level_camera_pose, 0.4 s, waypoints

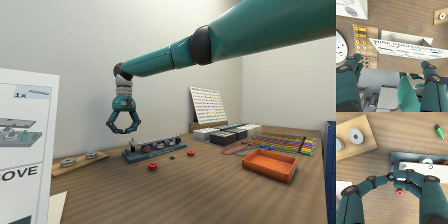R -167 100 436, 1 100 1, 71 -1 71, 10, tips 0 -17 129, 12 11 131, -12 10 130. L -464 -177 7, 0 100 0, 75 0 66, 126, tips 0 75 145, 12 -74 147, -12 -74 147. Base. Head -41 2. Camera 201, 0 4 100, 100 0 0
R458525359501600501571499571010t500500500i500500500m500500500 L384456252500600500575500566126t500500500i500500500m500500500 B500500500 E500500

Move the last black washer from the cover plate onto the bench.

R452529348501600501505499600001t500504498i500497498m500498499 E501500
